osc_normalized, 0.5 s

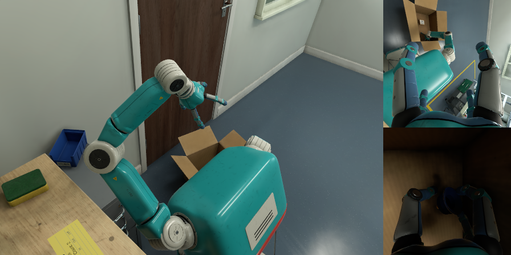R 228 -455 27, -25 -12 -96, -43 90 0, 53, tips 0 -33 125, 32 0 123, 0 33 124, -101 0 103. L 270 -25 1015, -8 -67 -74, 52 -66 54, 126, tips 0 73 123, 73 0 123, 0 -73 123, -73 0 123. Camera -133 567 1545, 45 -60 -66, -76 -65 7

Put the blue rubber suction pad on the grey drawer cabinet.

[0.000, 0.000, 0.000, 0.000, 0.000, 0.000, 0.41, 0.000, 0.067, -0.002, 0.000, 0.000, 0.000, 0.000, -0.019, 0.008, 0.000, 0.000, 0.000, 0.000, 0.000, 0.000, 0.000, 0.000, 0.000, -1.00, 0.000, 0.000, 0.000, 0.000, 0.000, 0.000, 0.000, 0.000, 0.000, 0.000, 0.000, 0.000]
